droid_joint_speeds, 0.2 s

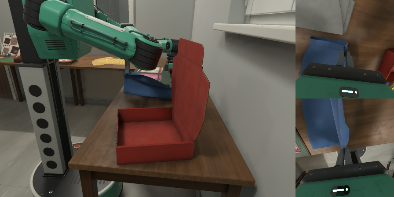R joints 71 13 -87 125 -106 99 -65, 340 28 147, 0 0 -100, -9 -100 0, 4. L joints 61 19 -72 89 68 -88 59, 586 3 79, -2 -17 -99, -10 -98 17, 6. Torso joints 651. Base. Camera 458 -975 404, 0 92 -39, 100 1 2

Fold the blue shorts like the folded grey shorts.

[0.00, -0.40, -0.05, -0.39, -0.04, -0.03, 0.02, 1.00, -0.09, 0.22, 0.11, 0.11, 0.08, 0.12, -0.15, 0.94, 0.000, 0.000, 0.000, 0.00]
